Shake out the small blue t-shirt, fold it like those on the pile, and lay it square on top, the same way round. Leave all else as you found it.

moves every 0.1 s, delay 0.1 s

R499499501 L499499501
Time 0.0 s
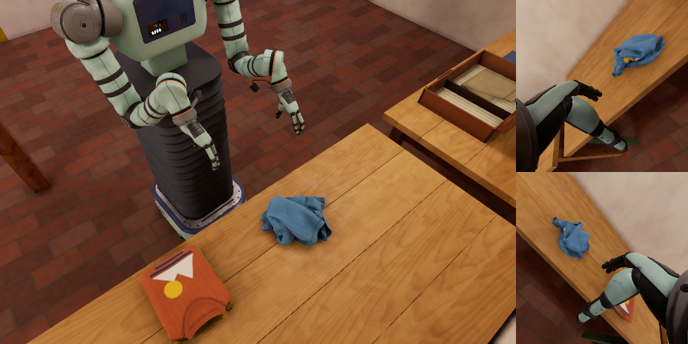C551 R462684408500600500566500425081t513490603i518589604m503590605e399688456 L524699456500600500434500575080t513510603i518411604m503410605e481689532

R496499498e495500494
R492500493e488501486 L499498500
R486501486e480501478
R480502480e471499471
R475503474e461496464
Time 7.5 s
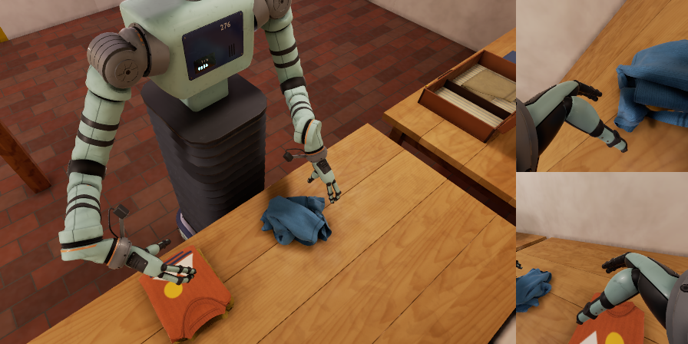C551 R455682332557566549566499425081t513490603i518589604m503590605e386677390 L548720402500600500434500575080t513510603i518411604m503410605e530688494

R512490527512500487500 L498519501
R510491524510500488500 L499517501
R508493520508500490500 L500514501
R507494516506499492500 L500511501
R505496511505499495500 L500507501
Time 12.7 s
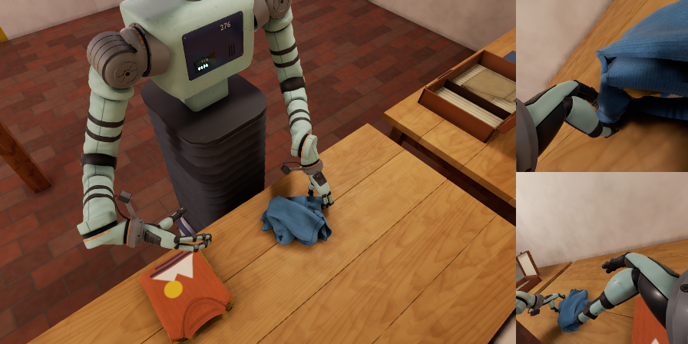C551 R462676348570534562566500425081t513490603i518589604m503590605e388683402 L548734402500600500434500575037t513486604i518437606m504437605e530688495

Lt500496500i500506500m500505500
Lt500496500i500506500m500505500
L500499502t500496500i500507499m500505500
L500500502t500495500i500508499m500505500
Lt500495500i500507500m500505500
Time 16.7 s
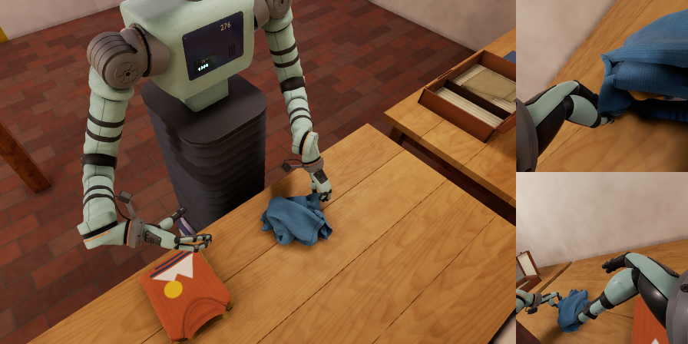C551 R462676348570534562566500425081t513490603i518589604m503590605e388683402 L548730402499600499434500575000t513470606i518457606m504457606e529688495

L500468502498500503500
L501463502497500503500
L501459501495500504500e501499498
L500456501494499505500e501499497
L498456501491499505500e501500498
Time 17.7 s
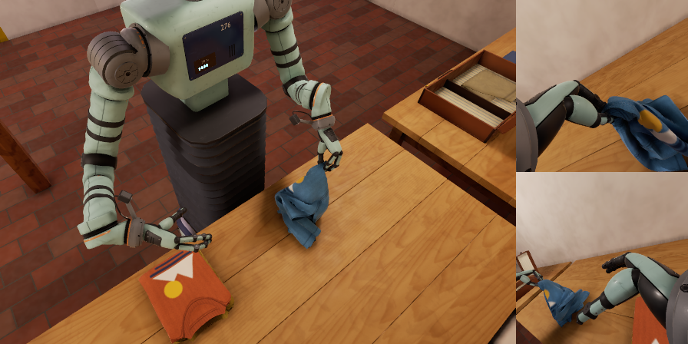C551 R462676348570534562566500425081t513490603i518589604m503590605e388683402 L546687400483594471431509571000t513470606i518457606m504457606e532687493

L493457496488498506500e511495491
L494457496488498506500e506496488
L494457497488498507500e509495487
L493457497489498507500e513492486
L493457497489497507500e510492483
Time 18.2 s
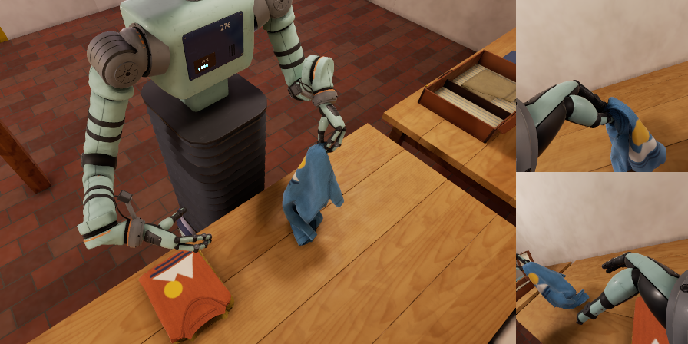C551 R462676348570534562566500425081t513490603i518589604m503590605e388683402 L542663397473582450427516566000t513470606i518457606m504457606e536685487

L493457497489496507500e514489483
L493458497489497506500e512489481
L493458497489497506500e512488480
L492459497490497507500e514486480
L492462498491497506500e509487480
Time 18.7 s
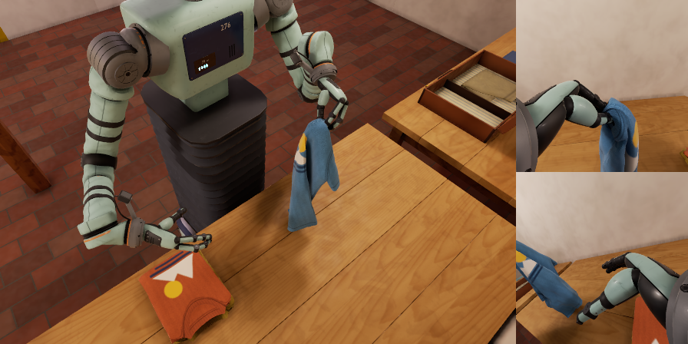C551 R462676348570534562566500425081t513490603i518589604m503590605e388683402 L538640394468567433420519558000t513470606i518457606m504457606e543679477

L494468499492498505500e508488484
L495474499493498504500e512488489
L496480499494498503500e508490491
L497485500496499502500
L498491501
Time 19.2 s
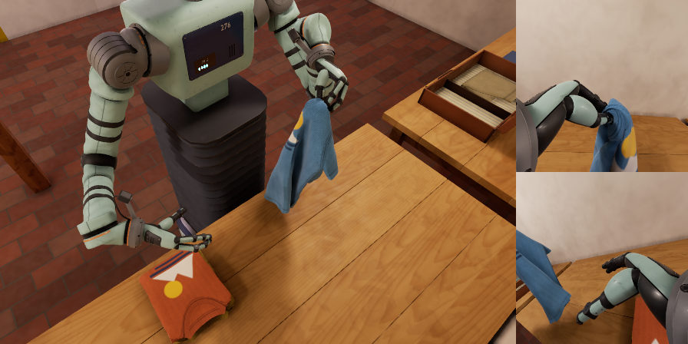C551 R462676348570534562566500425081t513490603i518589604m503590605e388683402 L535625392466555424417520552000t513470606i518457606m504457606e549672469

hold
L500499502499500500500
hold
hold
hold
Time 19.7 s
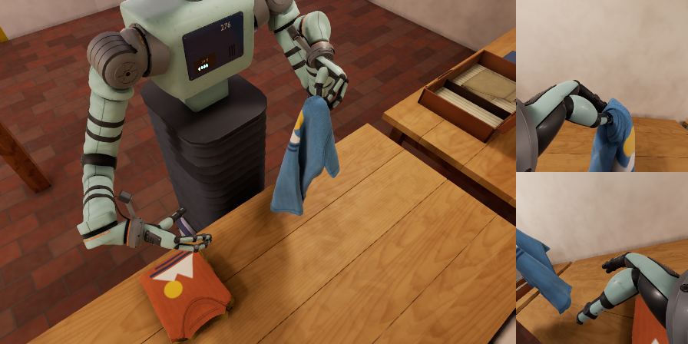C551 R462676348570534562566500425081t513490603i518589604m503590605e388683402 L534624392465554423417520552000t513470606i518457606m504457606e548671467

hold
hold
hold
hold
hold
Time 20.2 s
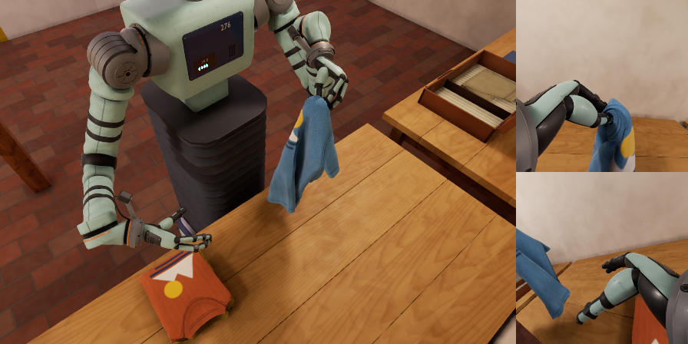C551 R462676348570534562566500425081t513490603i518589604m503590605e388683402 L534624392465554423417520552000t513470606i518457606m504457606e548671468

hold
hold
hold
hold
hold
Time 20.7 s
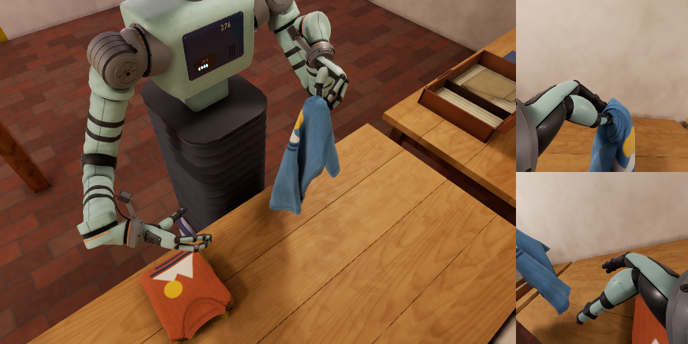C551 R462676348570534562566500425081t513490603i518589604m503590605e388683402 L534624392465554423417520552000t513470606i518457606m504457606e548671468

hold
hold
hold
hold
hold
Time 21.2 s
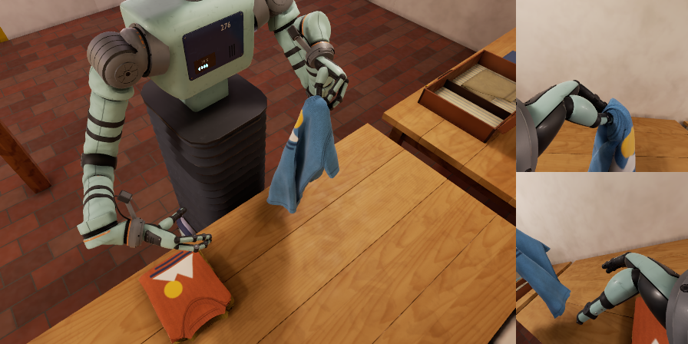C551 R462676348570534562566500425081t513490603i518589604m503590605e388683402 L534624392465554423417520552000t513470606i518457606m504457606e548671468

hold
hold
hold
hold
hold
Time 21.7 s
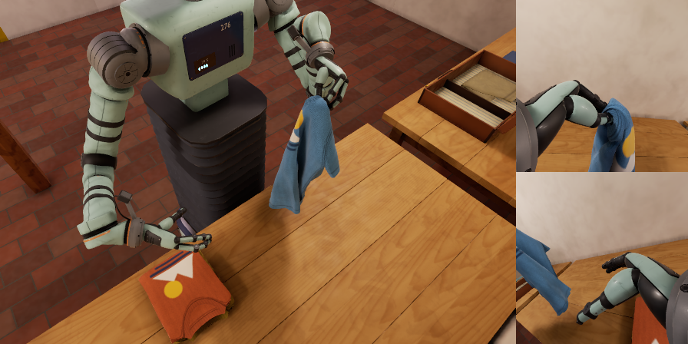C551 R462676348570534562566500425081t513490603i518589604m503590605e388683402 L534624392465554423417520552000t513470606i518457606m504457606e548671468

hold
hold
hold
hold
hold
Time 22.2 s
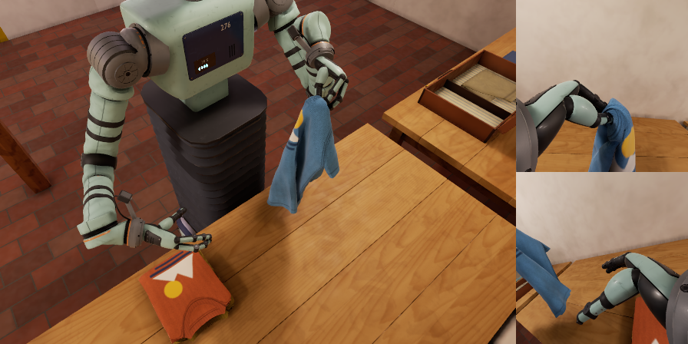C551 R462676348570534562566500425081t513490603i518589604m503590605e388683402 L534624392465554423417520552000t513470606i518457606m504457606e548671468

hold
hold
hold
hold
hold
hold
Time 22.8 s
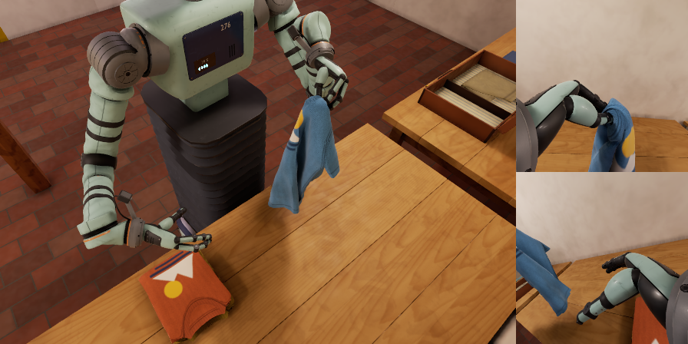C551 R462676348570534562566500425081t513490603i518589604m503590605e388683402 L534624392465554423417520552000t513470606i518457606m504457606e548671468

hold
hold
hold
R501498501 L500498502500501499500
R502498501500499500500 L500498502500503498500
R503497502 L501499502500504498500
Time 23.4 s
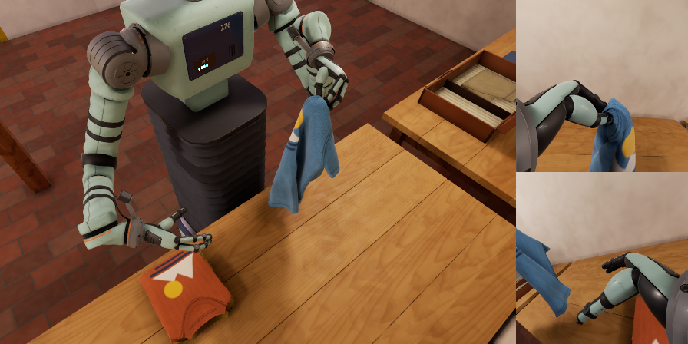C551 R462676348570534562566500425081t513490603i518589604m503590605e388683402 L534624392465554424418521553000t513470606i518457606m504457606e549671468

R504496502500499500500 L501500502500505497500
R505496502501499499500e506502497 L500500502499507496500
R505496502501498499500 L500500502499508496500
R506496502 L501500503500509495500
R507495502501498500500 L500500503500510494500
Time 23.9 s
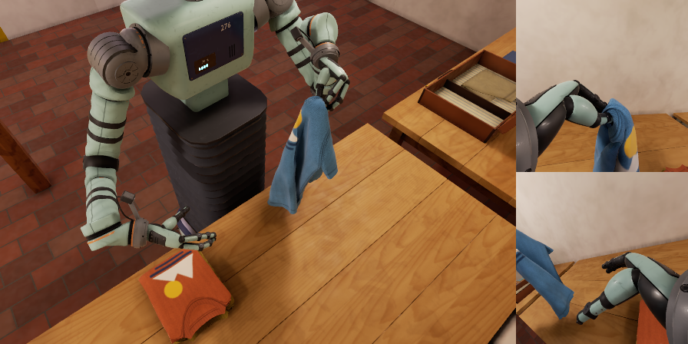C551 R465675348569533565568500427081t513490603i518589604m503590605e389683400 L534625392459557428426526562000t513470606i518457606m504457606e552671471

R507495502501497499500 L499500503499511493500
R507495502501497499500 L500500502499512493500
R508494502501498499500 L500500502499513493500
R509494502501498499500 L500501503499514492500
R509494502501497499500 L500501503499514492500
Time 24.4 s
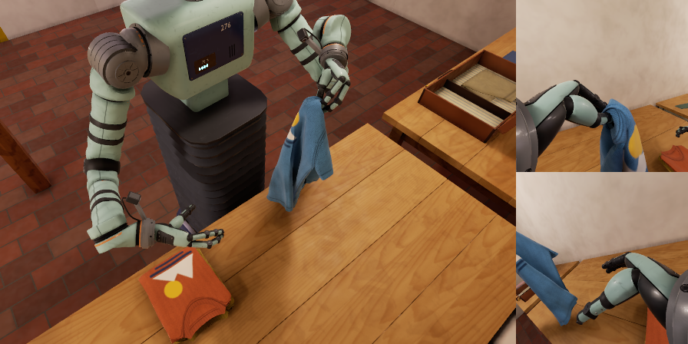C551 R469673349566530569572501430081t513490603i518589604m503590605e391683397 L534626393452562438446535577000t513470606i518457606m504458606e557669477

R509494502501497499500 L500501502500514492500
R509494502501497499500 L499501502500514492500
R509494502502497499500 L499500502499514492500
R509494502502498499500 L499500502499514492500e505494500
R509494502501498499500 L499500502500514492500
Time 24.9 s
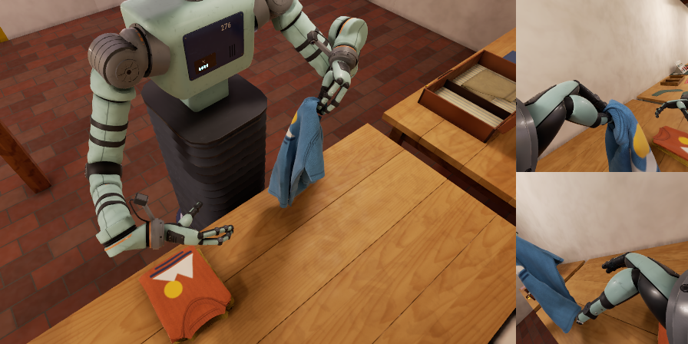C551 R474670349563527573576502435081t513490603i518589604m503590605e394682393 L534628394448570451475542587000t514470606i518458606m504458606e562665480

R509495502501497499500 L499501503500514492500
R509495501501497499500 L500501503499514492500
R509494501501497499500 L500501502499514492500
R508494502501497499500 L499501502500514492500e505491493
R508494502501497499500 L498500502500514491500
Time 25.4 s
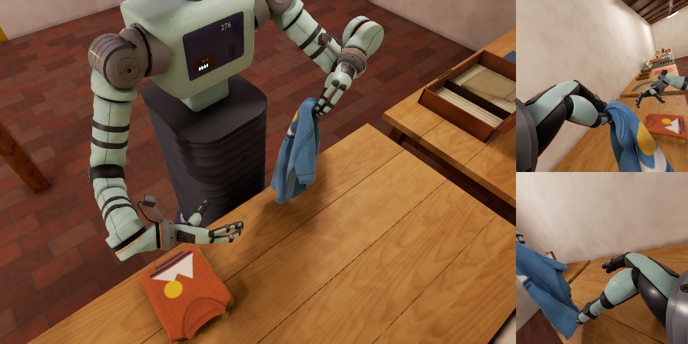C551 R479668350559524577579502439081t513490603i518589604m503590605e397681389 L533629395448578465506545589000t514470606i518458606m504458606e566661479

R509494502501498499500 L498500502500514491500
R509494502501498498500 L499500502500514492500
R509494502502497498500e511500495 L499501502500514492500
R509494502502497499500e511499494 L498501502499514492500
R509494502501497499500 L498501502499514492500
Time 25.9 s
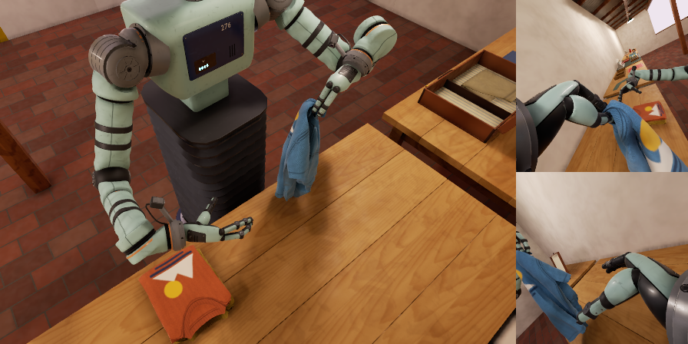C551 R484665350555520581582501443081t513490603i518589604m503590605e401681386 L533631396454586478537541583000t514470606i518458606m504458606e569655475

R509494502501497499500 L498501503500514492500
R509494502501498499500 L498500503500514491500
R508494502501498499500 L499500502500514491500e502489488
R508494502501497499500 L499501502500514492500
R509494502501497499500 L498501502500514492500
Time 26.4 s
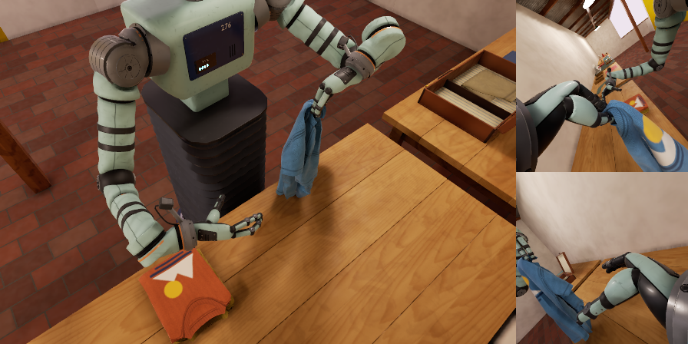C551 R489663351551517584585501448081t513490603i518589604m503590605e406680383 L533632397464592489564534569000t515471606i518458606m504459605e570649470

R509494502501497499500 L498501502500514492500
R509494502501497499500 L498501503499514492500
R509494502502498499500 L498500503499514491500
R509494502502498499500 L498500503500514491500
R508494502501497499500 L498501503500513492500
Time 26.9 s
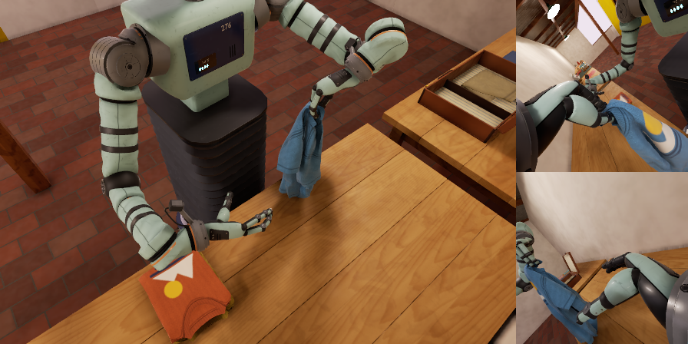C551 R494660351547514587588501453081t513490603i518589604m503590605e410679379 L532634397477597496584522549000t515471606i518458606m504459605e572642465

R508494502501497499500 L498501503499513492500
R508495502501498499500 L498501502500513492500
R508495502501498499500 L498500502500511493500
R507495502501498499500 L498500503499510494500
R506495502 L498500503500509494500
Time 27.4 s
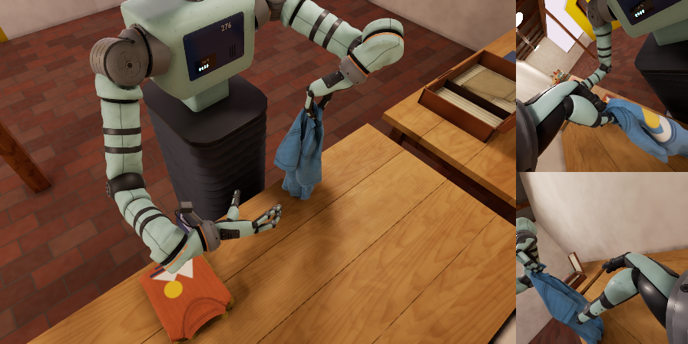C551 R499658352542511590590500457081t513490603i518589604m503590605e414677376 L532635398490600500596510528000t515471606i518458606m504459605e572635460

R505496502500499500500 L499500502500508495500
R504497502500498500500 L499500502500507496500e497497494
R503497502501498499500 L499499502500506496500
R502497501 L499499502500505497500
R502497501 L499500502500503498500
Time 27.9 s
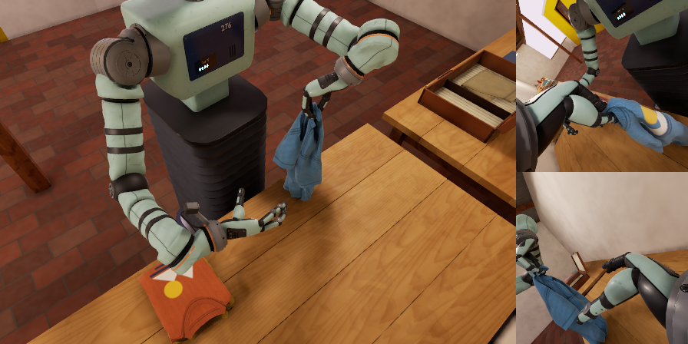C551 R501657352540509591592500460081t513490603i518589604m503590605e417676375 L531636399499600500599501514000t515471606i518458606m504459605e571632458

L499499502499502499500
hold
L500498502500500500500
hold
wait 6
R502498505500499500500t500505501i500495501m500494500
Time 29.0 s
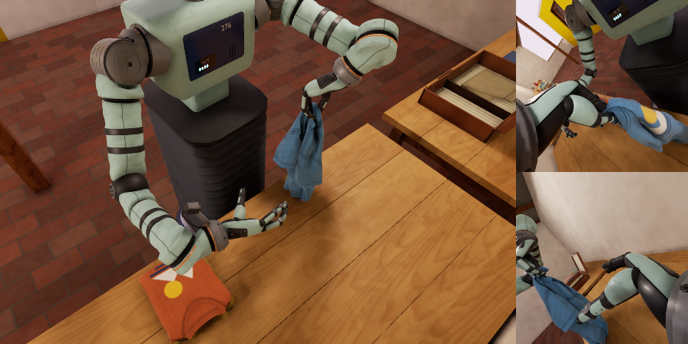C551 R502657352540509591592500460081t513490603i518589604m503590605e417676375 L531636399500600500599500512000t515471606i518458606m504460605e571631457

R504497509t500511501i500489501m500489500
R506496513500498500500i500488501m500488500
R508496517501498500500t500512500i500488500m500488500e508504506
R510496520501497500500t500512500i500489500m500488500
R511495522501497499500t500512500i500489500m500488500
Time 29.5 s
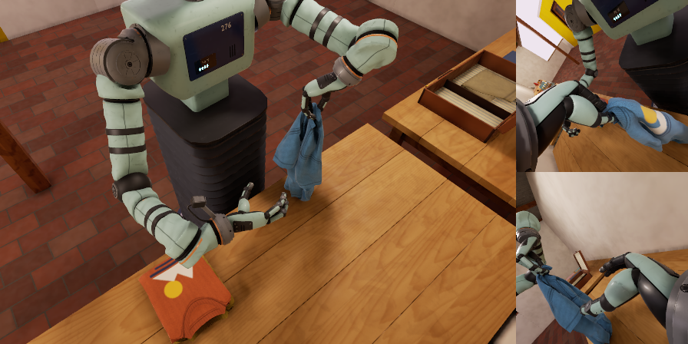C551 R504656357538508592593500462063t513501604i518576606m503577605e419677377 L531636399500600500599500512000t515471606i518458606m504460605e571631457

R512495522501497499500t500505500i500499500m500499500
R511495522501497500500t501514498i500492499m500496499 L499499501
R511495522501497500500t500503500i500496500m500496500
R511495522500497500500t500503500m500495500
R511495522500497500500t500503500i500497500m500499500e512503507
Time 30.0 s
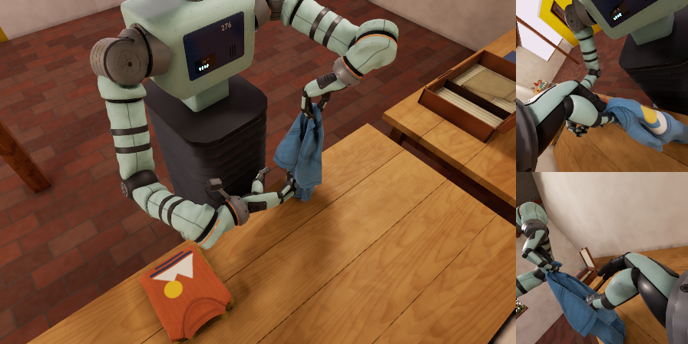C551 R511654369532506595595500468037t513517604i518564605m504567605e423679380 L531636399500600500599500512000t515471606i518458606m504460605e571631457

R511495522501497499500t501515497i500490498m500496499
R511495522501497499500t500499500i500501500m500499500
R511496522501497500500i500503500
R510496520501497500500
R508496518501497500500
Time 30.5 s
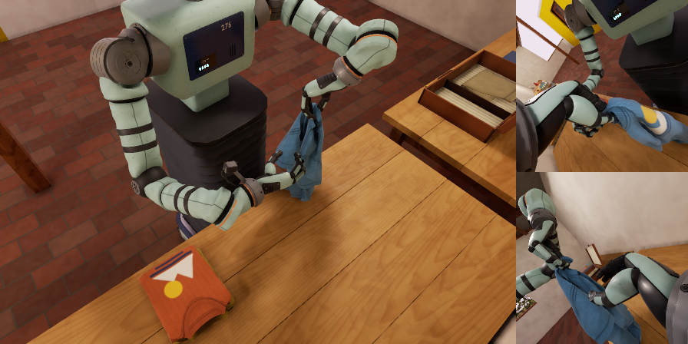C551 R517652381526505596596500473031t513519604i518562605m504563605e428681384 L531636399500600500599500512000t515471606i518458606m504460605e571631457

R506496514
R504497510500499499500
R502498505
R500499502
hold
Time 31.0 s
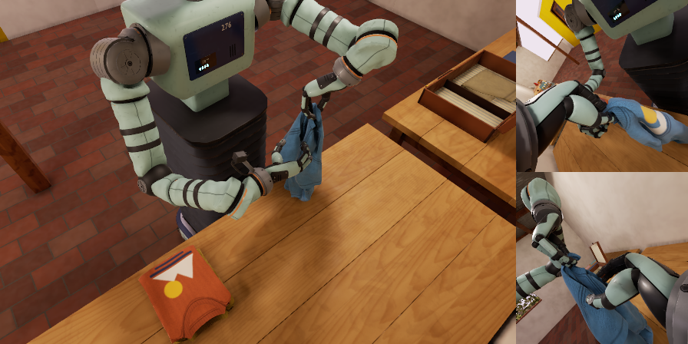C551 R520651387523504597597500477036t513515604i518564605m504564605e431682386 L531636399500600500599500512000t515471606i518458606m504460605e571631457

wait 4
R499499500
hold
hold
hold
R498498504
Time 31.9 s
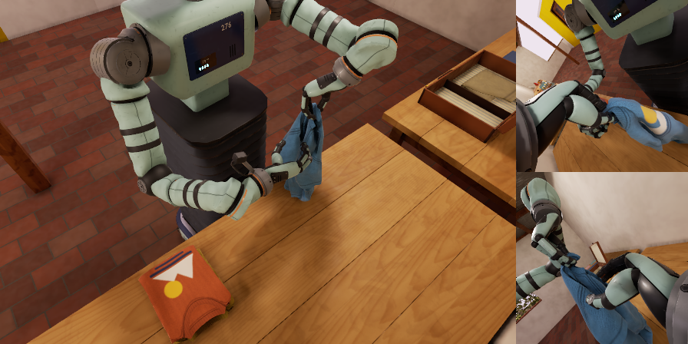C551 R520651387523504597597500477036t513515604i518564605m504564605e430682386 L531636399500600500599500512000t515471606i518458606m504460605e571631457

R498496507
R498495511
R498495513
R498495514
R499497514
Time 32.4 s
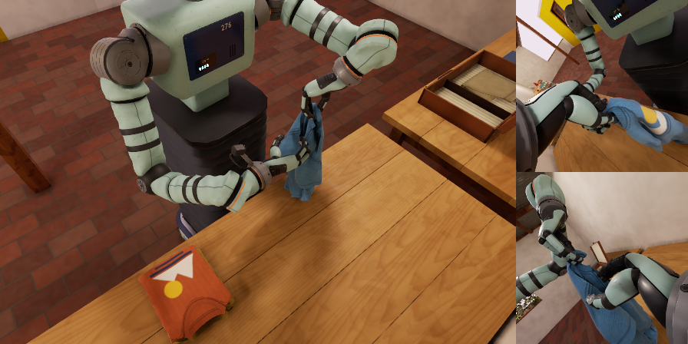C551 R519650391523504597597500477036t513515604i518564605m504564605e430683387 L531636399500600500599500512000t515471606i518458606m504460605e571631457

R501498513e498501501
R502498514e497500499
R502499514
R503499513
R503498511
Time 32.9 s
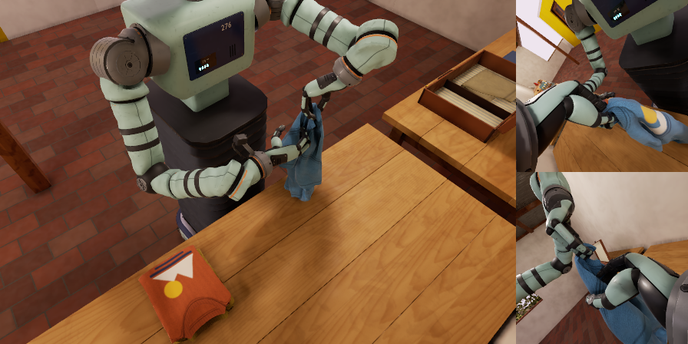C551 R520650399523504597597500477036t513515604i518564605m504564605e428684389 L531636399500600500599500512000t515471606i518458606m504460605e571631457

R502499509
hold
hold
hold
hold
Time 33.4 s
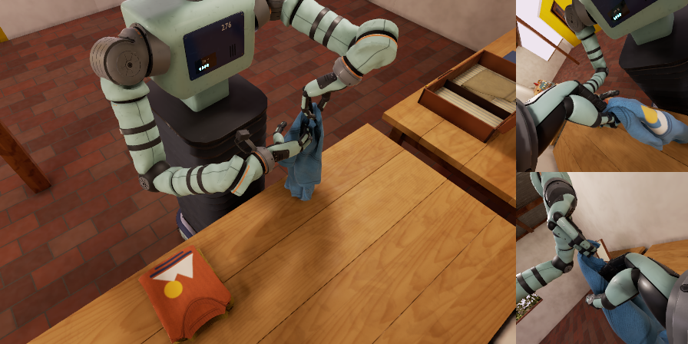C551 R521650401523504597597500477036t513515604i518564605m504564605e429684391 L531636399500600500599500512000t515471606i518458606m504460605e571631457

hold
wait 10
Rt500502500i500499500m500499500
Rt500505500i500496500m500495500
hold
Rt500504500i500496500m500495500
